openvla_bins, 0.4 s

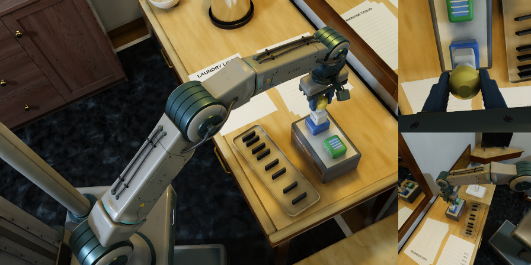R 329 -81 1086, 17 50 85, -90 42 -6, 36. Camera 1152, -17 -50 -85

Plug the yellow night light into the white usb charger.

129 129 130 128 128 128 62
